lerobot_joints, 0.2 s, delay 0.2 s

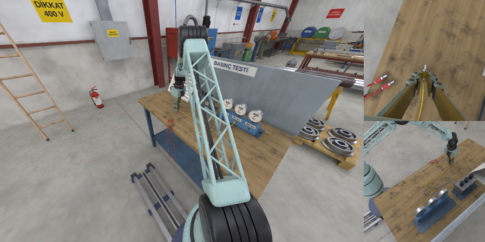R joints 31 54 77 7 45 -48, 873 -480 50, 12 2 -99, 20 -98 0, 15. Torso joints 155. Base. Camera 45 155 716, 60 -50 -62, -65 -76 0
{"j1.pos": 31.4, "j2.pos": 53.5, "j3.pos": 76.5, "j4.pos": 6.9, "j5.pos": 44.8, "j6.pos": -47.7, "grip.pos": 9, "t1.pos": 155.0, "forward.pos": 0.0, "left.pos": 0.0, "turn_left.pos": 0.0}

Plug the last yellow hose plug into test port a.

{"j1.pos": 31.4, "j2.pos": 53.0, "j3.pos": 76.0, "j4.pos": 6.8, "j5.pos": 46.2, "j6.pos": -47.5, "grip.pos": 5, "t1.pos": 155.0, "forward.pos": 0.0, "left.pos": 0.0, "turn_left.pos": 0.0}
